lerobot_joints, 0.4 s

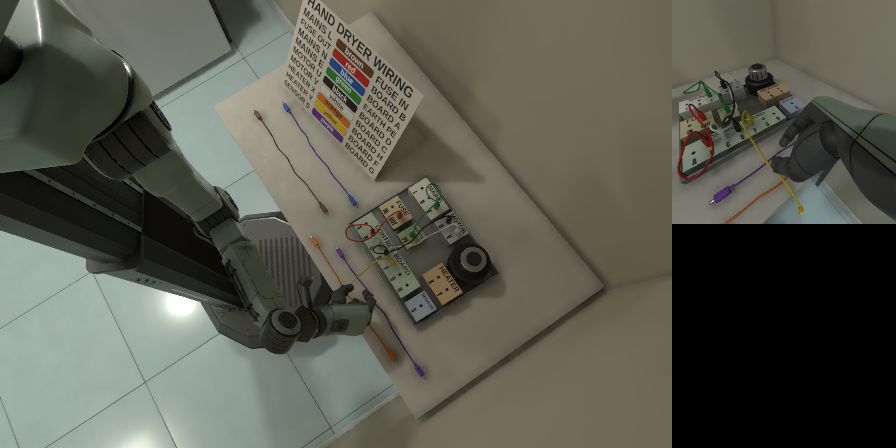R joints 62 -6 114 44 -94 -15, 395 -202 939, 18 55 -82, 90 -42 -9, 9, tips 20 36 148, 21 76 150, 8 52 89, -13 48 80. Torso joints 750. Base. Camera 416 -348 2045, -5 28 -96, 99 -9 -8
{"j1.pos": 61.8, "j2.pos": -6.2, "j3.pos": 114.2, "j4.pos": 43.8, "j5.pos": -93.9, "j6.pos": -14.6, "grip.pos": 8, "thumb_x.pos": 20.0, "thumb_y.pos": 35.8, "thumb_z.pos": 148.4, "index_x.pos": 20.7, "index_y.pos": 76.4, "index_z.pos": 149.9, "middle_x.pos": 7.8, "middle_y.pos": 52.2, "middle_z.pos": 89.3, "ring_x.pos": -13.4, "ring_y.pos": 48.1, "ring_z.pos": 79.9, "t1.pos": 750.1, "forward.pos": 0.0, "left.pos": 0.0, "turn_left.pos": 0.0}

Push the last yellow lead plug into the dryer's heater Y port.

{"j1.pos": 79.0, "j2.pos": 0.1, "j3.pos": 100.3, "j4.pos": 52.6, "j5.pos": -104.4, "j6.pos": -32.9, "grip.pos": 8, "thumb_x.pos": 19.3, "thumb_y.pos": 36.5, "thumb_z.pos": 148.7, "index_x.pos": 20.5, "index_y.pos": 76.4, "index_z.pos": 149.8, "middle_x.pos": 7.4, "middle_y.pos": 52.3, "middle_z.pos": 89.0, "ring_x.pos": -13.4, "ring_y.pos": 48.1, "ring_z.pos": 80.0, "t1.pos": 750.1, "forward.pos": 0.0, "left.pos": 0.0, "turn_left.pos": 0.0}
